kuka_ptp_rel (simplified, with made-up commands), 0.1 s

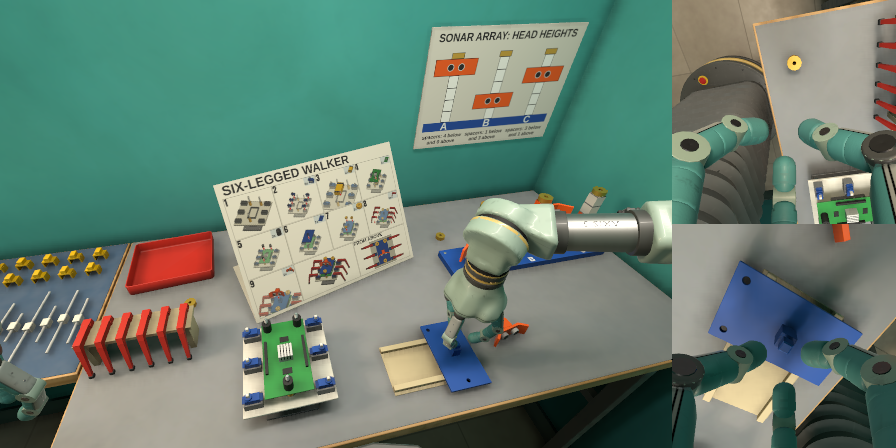R joints 95 64 -110 122 -123 90 32, 397 -319 80, 0 0 -100, -100 1 0, 30, tips 0 -23 147, 20 11 146, -20 12 147. L joints 88 65 -69 133 -125 131 42, 344 293 225, 0 0 -100, 94 33 0, 26, tips 0 20 146, 18 -11 147, -18 -10 147. Torso joints 358. Base. Head -13 38. Camera 109 -20 605, 76 -18 -62, -23 -97 0

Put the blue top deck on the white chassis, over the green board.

R: PTP_REL {A1 -1.61, A2 -0.24, A3 -0.17, A4 -0.46, A5 -0.86, A6 -1.35, A7 0.72}
R: GRIP(30.0)
L: GRIP(25.3)
